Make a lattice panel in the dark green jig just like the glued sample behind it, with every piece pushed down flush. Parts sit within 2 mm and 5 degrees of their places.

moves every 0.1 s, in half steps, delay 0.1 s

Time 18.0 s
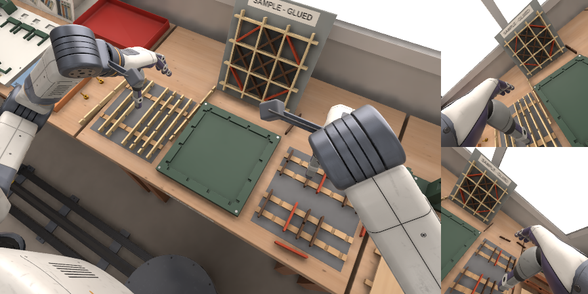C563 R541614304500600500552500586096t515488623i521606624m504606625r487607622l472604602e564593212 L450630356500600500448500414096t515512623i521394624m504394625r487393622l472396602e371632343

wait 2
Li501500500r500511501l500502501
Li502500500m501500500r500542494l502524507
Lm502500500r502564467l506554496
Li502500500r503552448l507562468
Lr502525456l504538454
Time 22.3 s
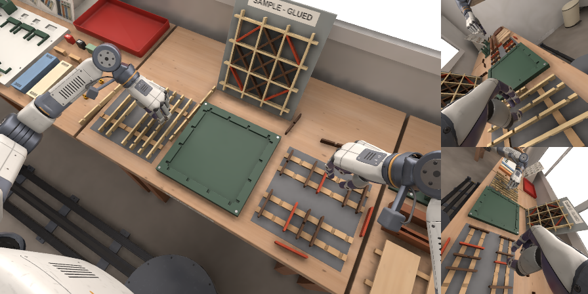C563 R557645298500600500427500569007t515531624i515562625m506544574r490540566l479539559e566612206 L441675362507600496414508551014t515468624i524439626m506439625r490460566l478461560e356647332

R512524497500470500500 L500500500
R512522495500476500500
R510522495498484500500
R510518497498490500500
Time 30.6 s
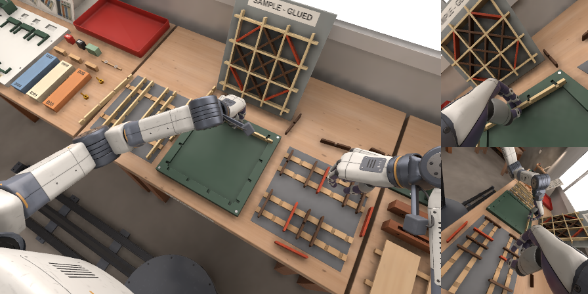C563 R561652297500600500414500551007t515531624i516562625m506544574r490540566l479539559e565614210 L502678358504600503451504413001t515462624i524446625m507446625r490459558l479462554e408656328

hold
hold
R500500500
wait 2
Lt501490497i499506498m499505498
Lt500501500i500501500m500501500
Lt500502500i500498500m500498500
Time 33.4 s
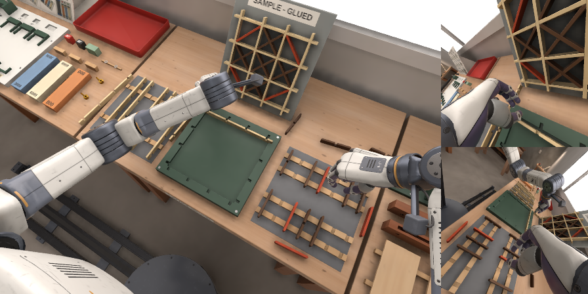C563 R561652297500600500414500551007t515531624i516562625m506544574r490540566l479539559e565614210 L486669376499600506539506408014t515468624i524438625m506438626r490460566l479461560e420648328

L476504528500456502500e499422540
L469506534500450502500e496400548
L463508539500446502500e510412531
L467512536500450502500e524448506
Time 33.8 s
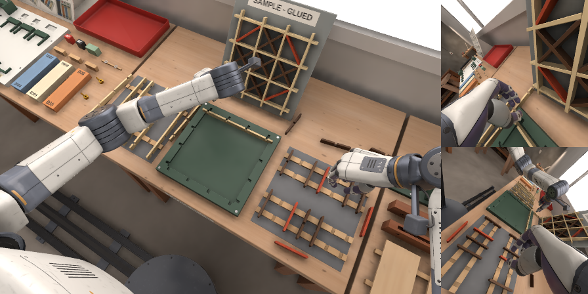C563 R561652297500600500414500551007t515531624i516562625m506544574r490540566l479539559e565614210 L480670382496600506566507425014t515468624i524439625m506438626r490460566l479461560e421633335

L478518524500462502500e529478492
L487526515500474500500e523496490
L493526508500486500500
L496520504
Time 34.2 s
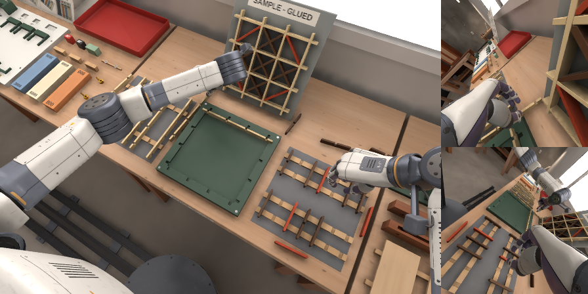C563 R561652297500600500414500551007t515531624i516562625m506544574r490540566l479539559e565614210 L476674386494600504582508443014t515468624i524439625m506438626r490460566l479461560e426630333

L500512500
hold
hold
L500500500
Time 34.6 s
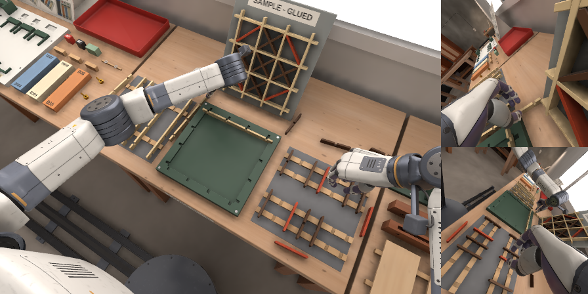C563 R561652297500600500414500551007t515531624i516562625m506544574r490540566l479539559e565614210 L476676387493600504582508444014t515468624i524439625m506438626r490460566l479461560e426631333

hold
hold
L498512500
L498522500
L498526500
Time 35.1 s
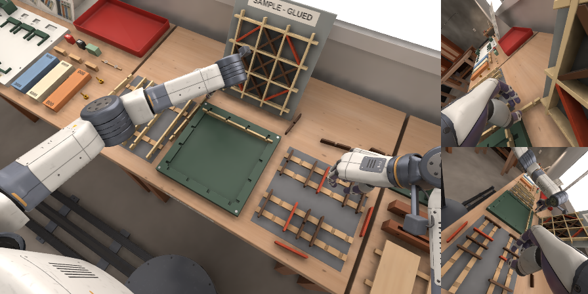C563 R561652297500600500414500551007t515531624i516562625m506544574r490540566l479539559e565614210 L476678387494600504582508444014t515468624i524439625m506438626r490460566l479461560e426632332

L500522500
L500516500
L500510500
hold
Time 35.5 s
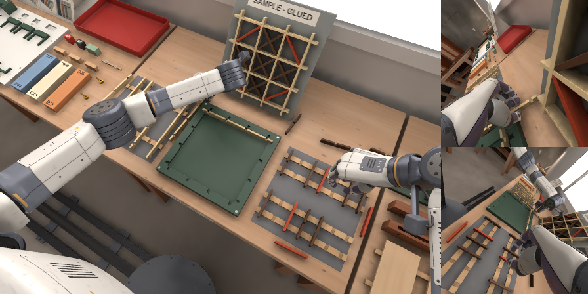C563 R561652297500600500414500551007t515531624i516562625m506544574r490540566l479539559e565614210 L476682387493600504582508444014t515468624i524439625m506438626r490460566l479461560e426633332

hold
hold
Lt500495500i500504500m500505500
hold
Lt500495500i500504500m500506500
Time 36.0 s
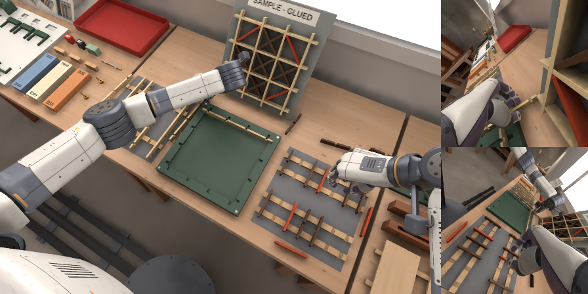C563 R561652297500600500414500551007t515531624i516562625m506544574r490540566l479539559e565614210 L476682387494600504582508444008t515465624i524441625m506442626r490460566l479461560e426634332

Lt500495500i500505500m500506500
Lt500495500m500506500
Lt500500499i500505500m500500499
Lt500495498i499502499m500503498
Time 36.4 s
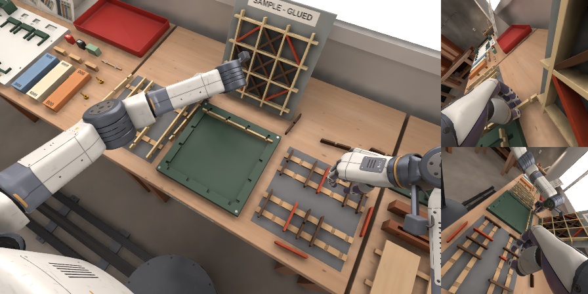C563 R561652297500600500414500551007t515531624i516562625m506544574r490540566l479539559e565614210 L476682387494600504582508444003t515463625i524445626m506445627r490460566l479461560e426633332

Lt501486495i499505498m500507496r500500498l500500498
Lt502478492i498507496m499511495r500500497
Lt503476491i498509496m499511495l501500497
Lr500500497l501499497
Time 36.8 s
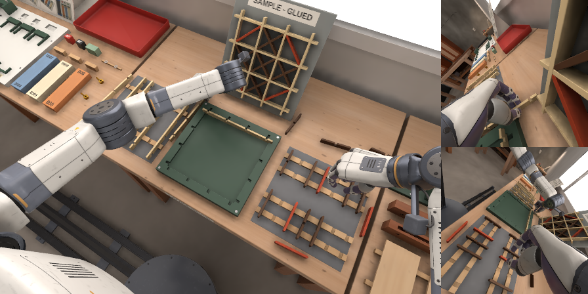C563 R561652297500600500414500551007t515531624i516562625m506544574r490540566l479539559e565614210 L476682387494600504582508444001t515461624i524445625m506446626r491460563l479461558e426634332

Lt502478491i498510496l502501497
Lm499512494
hold
hold
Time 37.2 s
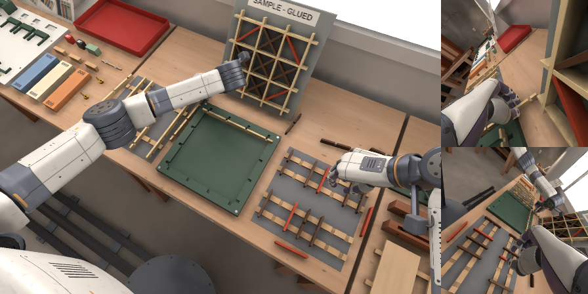C563 R561652297500600500414500551007t515531624i516562625m506544574r490540566l479539559e565614210 L476682387493600504582508444000t515461624i524445625m505446626r491460561l480462555e426634332

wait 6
L500496500
L500490500
L500476500
L502460496500502500500
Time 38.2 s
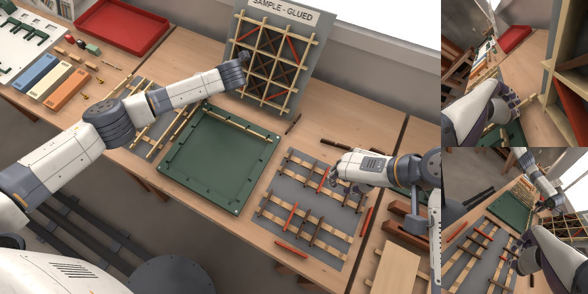C563 R561652297500600500414500551007t515531624i516562625m506544574r490540566l479539559e565614210 L476680387493600504582508444000t515461624i524445625m505446626r491460561l480462555e426633332

L511440485500510500500e483468517
L520432471500524500500e472446530
L530446452502540500500e461442533
L537468435500556502500e460442531
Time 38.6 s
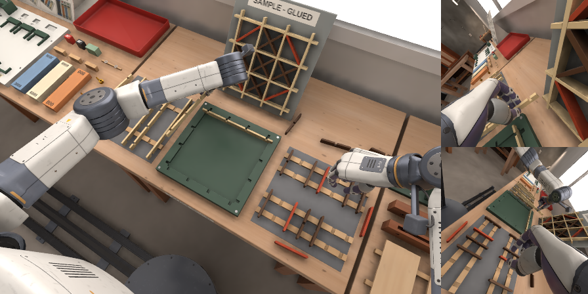C563 R561652297500600500414500551007t515531624i516562625m506544574r490540566l479539559e565614210 L479668382494600506573508432000t515461624i524445625m505446626r491460561l480462555e421624337

L544488421500564502500e466448523
L546498421500564502500e479468514
L548500421500564502500e481482509
L548502423500564502500
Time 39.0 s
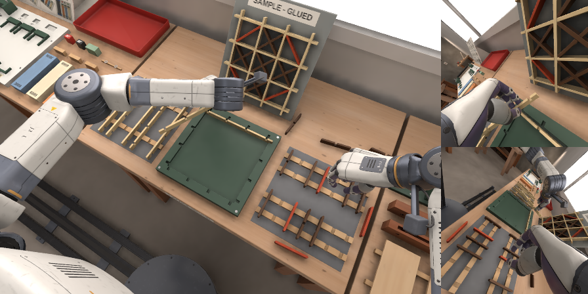C563 R561652297500600500414500551007t515531624i516562625m506544574r490540566l479539559e565614210 L488667366496599509538510408000t515461624i524445625m505446626r491460561l480462555e416617340

L548500423500564500500
L548500421500564500500
L548500421500566500500
L546500423500566500500e498490502
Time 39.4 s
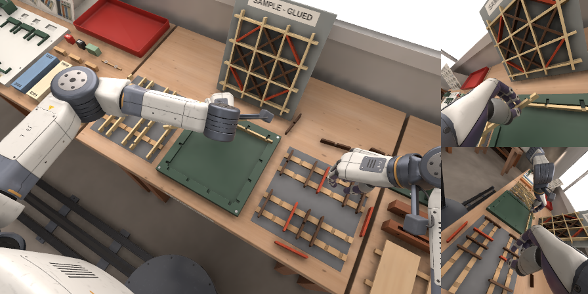C563 R561652297500600500414500551007t515531624i516562625m506544574r490540566l479539559e565614210 L497667351500599511495511401000t515461624i524445625m505446626r491460561l480462555e415617341

L544504427500562500500e496498502
L541508431500558498500e498508500
L534522442500548498500e498522498
L525530458500538498500
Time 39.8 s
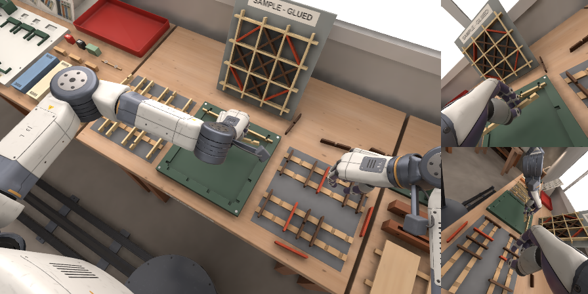C563 R561652297500600500414500551007t515531624i516562625m506544574r490540566l479539559e565614210 L505669337504599511457512410000t515461624i524445625m505446626r491460561l480462555e414618341

L514536475500524500500
L507536490500512500500
L502526500
L500516502
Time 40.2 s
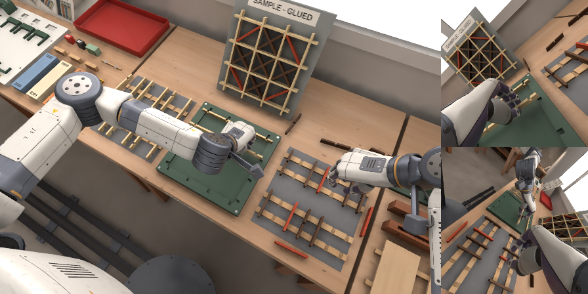C563 R561652297500600500414500551007t515531624i516562625m506544574r490540566l479539559e565614210 L507675334505599510447512416000t515461624i524445625m505446626r491460561l480462555e414622341

hold
hold
hold
L500500500
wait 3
L502502500500500502500
L502504500500498504500
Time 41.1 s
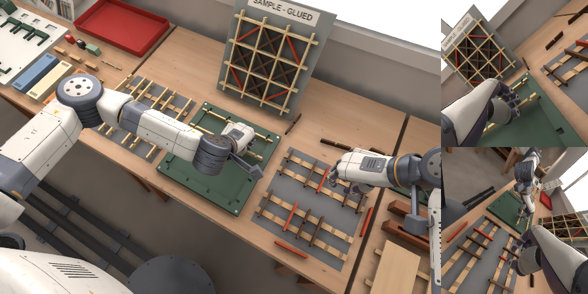C563 R561652297500600500414500551007t515531624i516562625m506544574r490540566l479539559e565614210 L507676334505599510447511416000t515461624i524445625m505446626r491460561l480462555e414622340

L502504500
L502504500
L500506500
L500506500
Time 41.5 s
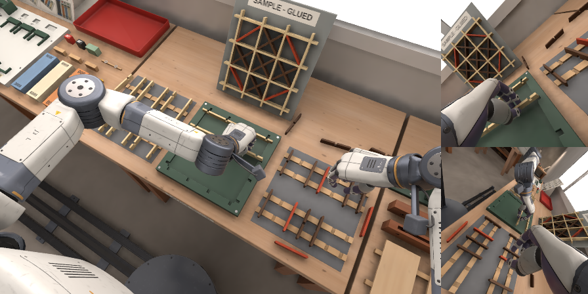C563 R561652297500600500414500551007t515531624i516562625m506544574r490540566l479539559e565614210 L507677334504599510448511415000t515461624i524445625m505446626r491460561l480462555e415623340

L500508500
L500510500
L500512500
L500510500500500502500
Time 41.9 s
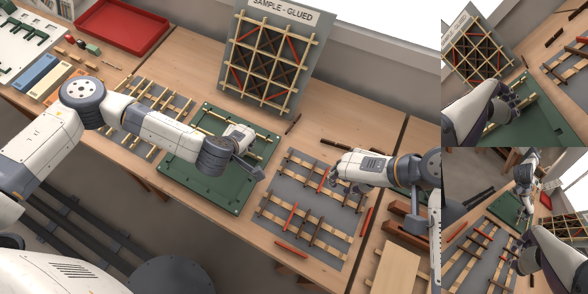C563 R561652297500600500414500551007t515531624i516562625m506544574r490540566l479539559e565614210 L507679334504599510448511415000t515461624i524445625m505446626r491460561l480462555e415624340

hold
hold
hold
hold
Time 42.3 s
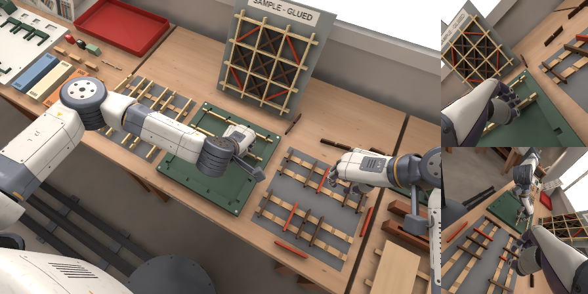C563 R561652297500600500414500551007t515531624i516562625m506544574r490540566l479539559e565614210 L507679334503599510448510415000t515461624i524445625m505446626r491460561l480462555e415624340

Lt501489496i499505498m500506497l499500500
Lt500501500i500501500m500501500l500500499
Lt500502500i500498500m500498500l501500500
Lt500504500i500495500m500496500l501500500
Lt500505500i500493500m500493500r500500501l500500501
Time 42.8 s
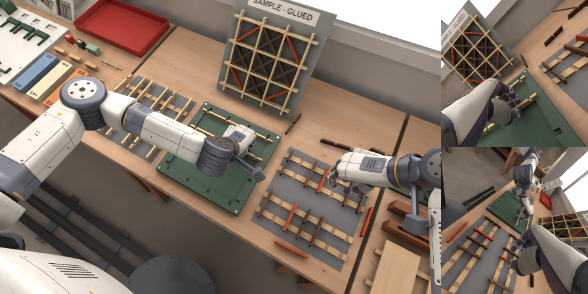C563 R561652297500600500414500551007t515531624i516562625m506544574r490540566l479539559e565614210 L507679334503599510448510415004t514464625i524444625m505444626r491460561l480462555e415624340

Lm501494500r500500502l499500503
Li500498501m501497500
Li499500500r499500502l500499503
L500498500t501500500r499500502l500499502
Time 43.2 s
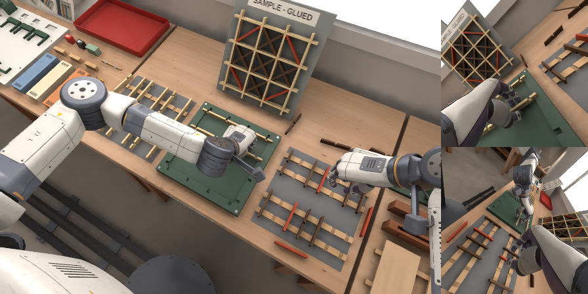C563 R561652297500600500414500551007t515531624i516562625m506544574r490540566l479539559e565614210 L507679334503599510448510415015t514468625i524438626m505438626r491460563l479462557e415624340

L500494500
L498482500m501500500r500500502l500500501
L496468502e496478506
L479458508500510500500e471468516
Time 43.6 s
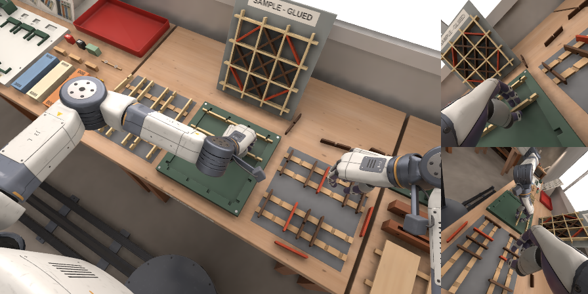C563 R561652297500600500414500551007t515531624i516562625m506544574r490540566l479539559e565614210 L507677334503599510448510415014t515468625i523439625m506439626r490460565l478461559e415622340

L454454521500524500500e430466527
L425464532500540500500e381474533
L409480539498552498500e354480527
L398494542498562500500e336482516
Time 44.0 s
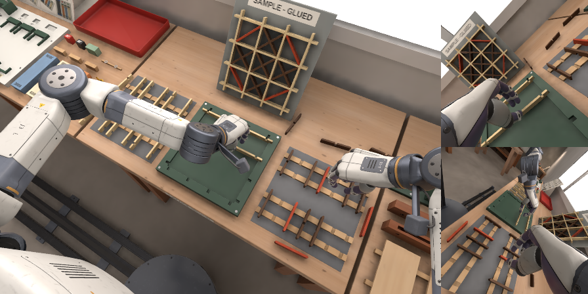C563 R561652297499600500414500551007t515531624i516562625m506544574r490540566l479539559e565614210 L497670339505599510433510427014t515468625i523439625m507439626r490460566l478461559e396616346

L398500542498566500500e337476502
Re500496498 L398500542496566502500
L398502542496566502500
L404498543496562500500
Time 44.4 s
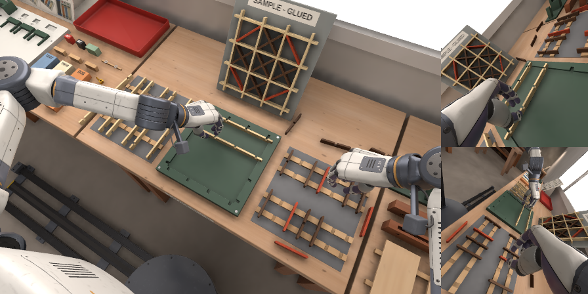C563 R561652297500600500414500551007t515531624i516562625m506544574r490540566l479539559e565614210 L477669347507600505408508462014t515468625i523439625m507439626r490460566l478461559e367611345

L413500539498556498500e416480475
L419500538498552500500e434496477
L421500538498552500500e448522478
L415502540498558502500e456544479
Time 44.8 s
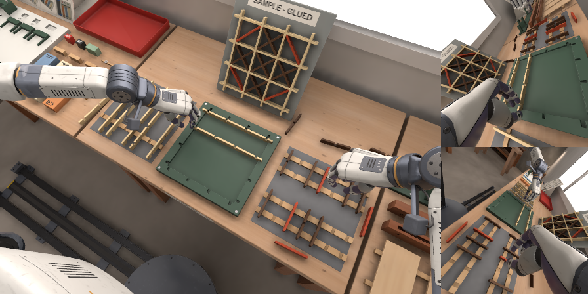C563 R561652297500600500414500551007t515531624i516562625m506544574r490540566l479539559e565614210 L461669355508600501400508499014t515468625i523439625m507439626r490460566l478461559e352610341

L411502539498560500500
L409504537498560502500
L419508534498552502500
L432514529500540502500
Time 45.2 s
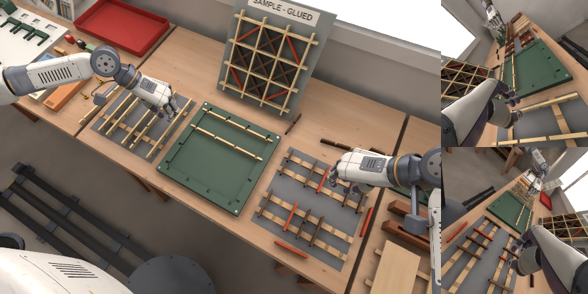C563 R561652297500600500414500551007t515531624i516562625m506544574r490540566l479539559e565614210 L443670362508600497407508536014t515468625i523439625m507439626r490460566l478461559e347616338

L452522522500524502500
L469526514500512502500
L485524507
L494518502
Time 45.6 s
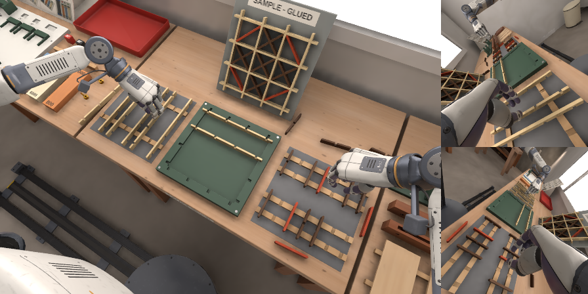C563 R561652297500600500414500551007t515531624i516562625m506544574r490540566l479539559e565614210 L435674366507600496414508550014t515468625i523439625m507439626r490460566l478461559e346618338

hold
hold
hold
hold
hold
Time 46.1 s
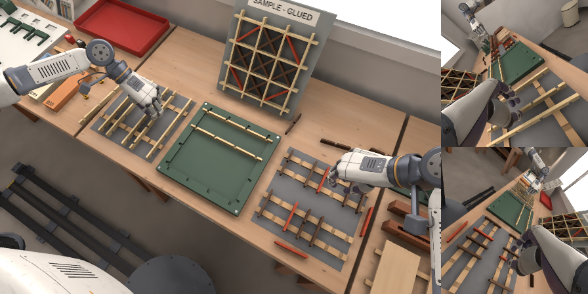C563 R561652297500600500414500551007t515531624i516562625m506544574r490540566l479539559e565614210 L434675367507600496414508550014t515468625i523439625m507439626r490460566l478461559e346618338

L500512500
L500522500
L500526500
L500522500
L500516500
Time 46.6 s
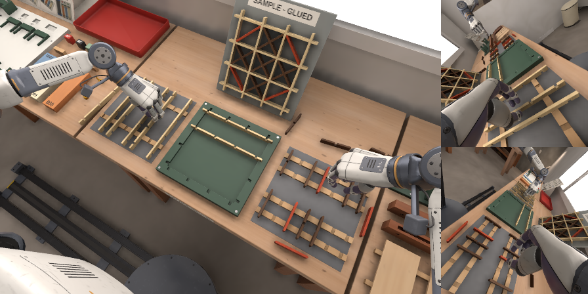C563 R561652297500600500414500551007t515531624i516562625m506544574r490540566l479539559e565614210 L434679367507600496414508550014t515468625i523439625m507439626r490460566l478461559e347620338

L500510500
hold
hold
hold
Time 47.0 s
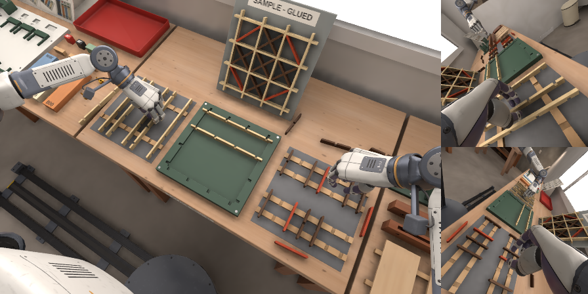C563 R561652297500600500414500551007t515531624i516562625m506544574r490540566l479539559e565614210 L434681367507600496414508550014t515468625i523439625m507439626r490460566l478461559e347621338

Lt500494500i500504500m500506500
hold
Lt500494500i500505500m500506499
Lt500495500i500505500m500506499
Lt500500499i500505500m500502499
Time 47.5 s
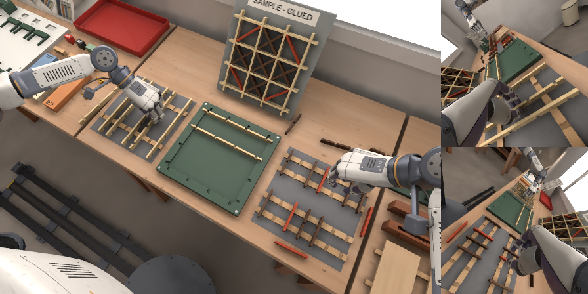C563 R561652297500600500414500551007t515531624i516562625m506544574r490540566l479539559e565614210 L434681367507600496414508550004t515463625i523444625m507444626r490460566l478461559e347621338

Lt500500499i500505500
Lt501489497i499503499m499504498
Lt502480493i499505497m499507496r500500497l501499498
Lt502474490i498508495m499510495
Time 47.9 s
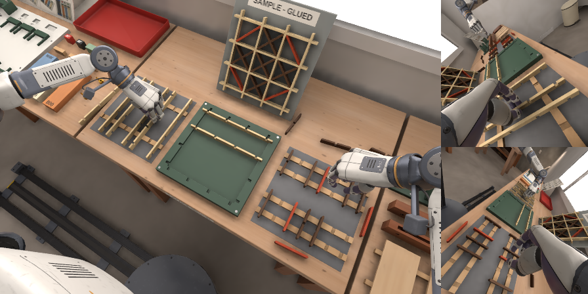C563 R561652297500600500414500551007t515531624i516562625m506544574r490540566l479539559e565614210 L434681367507600496414508550001t515462625i524445626m506445625r490460565l479461559e347621338

Lt502477491i498510496m499511495r500500497l501499497
Li497511496r500500497
Ll501501498
Lm499512494l501502498
hold
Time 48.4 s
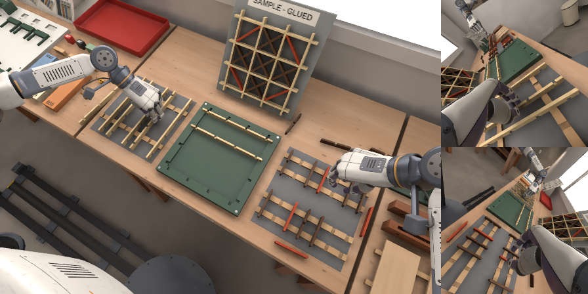C563 R561652297500600500414500551007t515531624i516562625m506544574r490540566l479539559e565614210 L434681367507600496414508550001t515460624i523445626m506445626r490460561l479461556e347621338

hold
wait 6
L500496500
L500490500
L502476500e498482502
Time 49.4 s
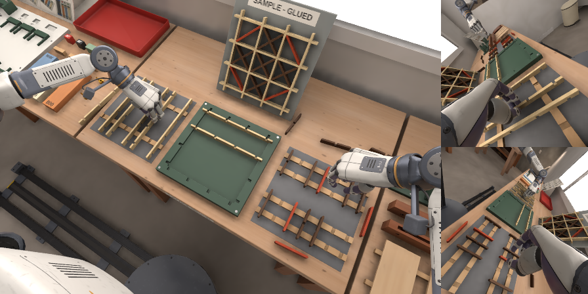C563 R561652297500600500414500551007t515531624i516562625m506544574r490540566l479539559e565614210 L434680367507600496414508550001t515460624i523445626m506445626r490460561l480462555e347620338

L504460496
L517442487500488500500
L534436475500474500500
L551452460500456500500
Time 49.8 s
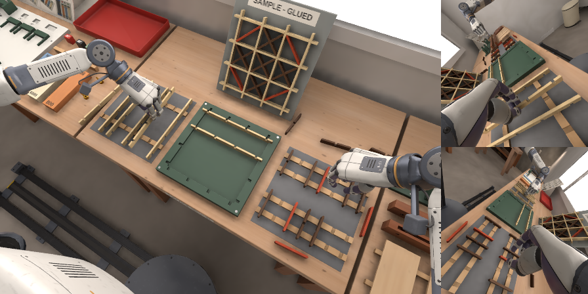C563 R561652297500600500414500551007t515531624i516562625m506544574r490540566l479539559e565614210 L436672365507600496411508546000t515460624i523445626m506445626r490460561l480462555e345616337

L564474451500444500500
L568492447500438500500
L568496449500440500500
L566500449500442498500
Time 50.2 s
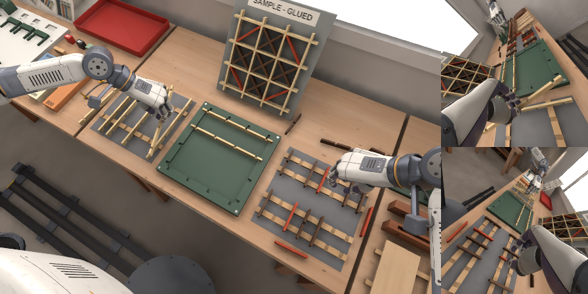C563 R561652297500600500414500551007t515531624i516562625m506544574r490540566l479539559e565614210 L448667356507600499401507511000t515460624i523445626m506445626r490460561l480462555e344613337

L564498451500444498500
L564500449500444500500e544520521
L568500447500438500500
L572502447500434500500
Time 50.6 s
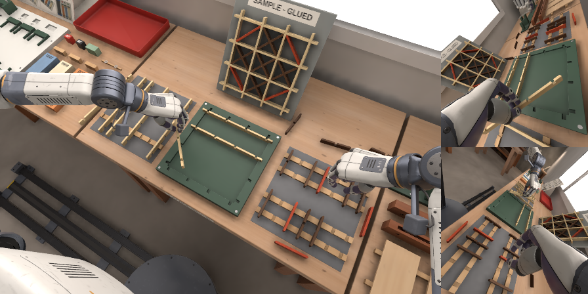C563 R561652297500600500414500551007t515531624i516562625m506544574r490540566l479539559e565613210 L461667345506600502404506474000t515460624i523445626m506445626r490460561l480462555e353615341

L576498448502432498500
L574500448502434500500
L572504447502436500500
L564512453500442500500
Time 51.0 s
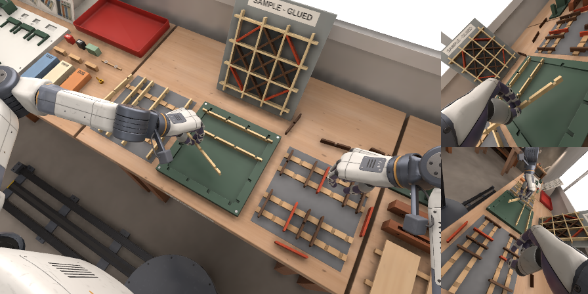C563 R561652297500600499414500551007t515531624i516562625m506544574r490540566l479539559e565614210 L475667335505600505424507435000t515460624i523445626m506445626r490460561l480462555e378621346

L553524460500452500500e621524497
L536532473500464502500
L519536485502480502500
L506532496502490500500
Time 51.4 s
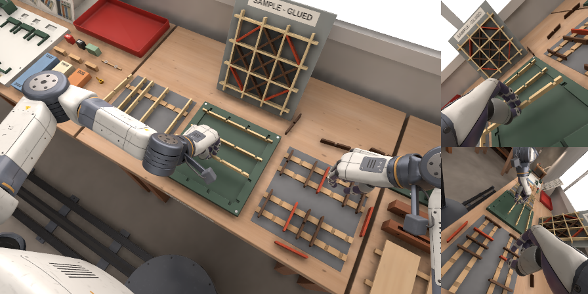C563 R561652297500600500414500551007t515531624i516562625m506544574r490540566l479539559e565614210 L484672328504600506447507416000t515460624i523445626m506445626r490460561l480462555e396625345

L500524500
L498512500
hold
hold
